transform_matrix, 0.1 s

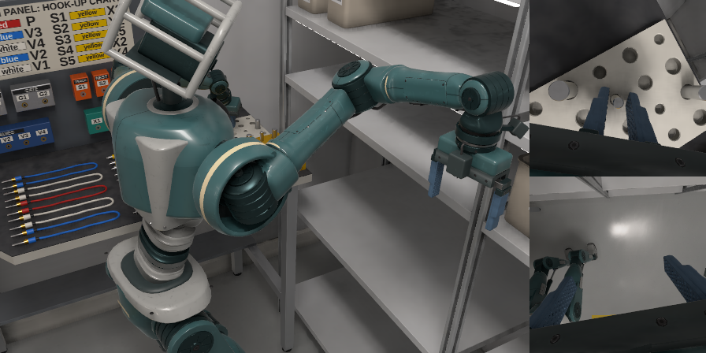R 317 -490 365, 0 0 -100, 0 -100 0, 110. L 504 561 37, 34 26 -90, 62 -79 0, 23. Base. Camera -423 -935 936, 49 68 -54, 81 -59 -1
right matrix: 1.000 0.000 0.000 0.317 0.000 -1.000 0.000 -0.490 0.000 0.000 -1.000 0.365; gripper: 0.110
left matrix: 0.713 0.616 0.337 0.504 0.558 -0.788 0.260 0.561 0.426 0.002 -0.905 0.037; gripper: 0.023
base: 0.000 0.000 0.000

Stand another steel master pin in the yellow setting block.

right matrix: 1.000 0.000 0.000 0.317 0.000 -1.000 -0.001 -0.490 0.000 0.001 -1.000 0.365
left matrix: 0.717 0.609 0.339 0.504 0.552 -0.793 0.258 0.561 0.426 0.002 -0.905 0.037; gripper: 0.000
